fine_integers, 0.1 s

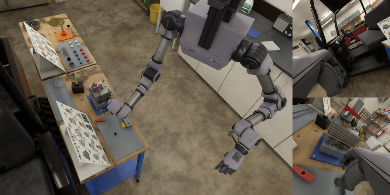R 391 -385 61, 0 0 -100, -70 -71 0, 32, tips 15 23 124, 23 71 125, 5 70 125, -11 40 66, -27 38 59. L 435 359 280, 32 -14 -94, -94 9 -34, 0, tips 21 -44 80, 20 -47 125, 5 -44 74, -11 -40 66, -27 -37 60. Base. Camera 973 191 1256, -55 -30 -78, -57 81 9
39108,-38488,6094,29041,-11971,-77,3249,1457,2302,12426,2261,7065,12512,500,7036,12506,-1130,3997,6570,-2715,3806,5899,43465,35886,27957,-19590,22075,-4907,0,2110,-4426,8028,2042,-4739,12462,500,-4352,7406,-1132,-4024,6610,-2695,-3720,5987,0,0,0

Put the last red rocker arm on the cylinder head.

39185,-38454,6110,29044,-11976,-94,3265,1474,2324,12416,2304,7066,12511,500,7048,12483,-1136,3996,6580,-2742,3800,5908,43552,35880,27982,-19591,22077,-4898,0,2113,-4477,8068,2050,-4732,12497,500,-4352,7396,-1130,-4024,6601,-2704,-3718,5979,4649,-1749,0
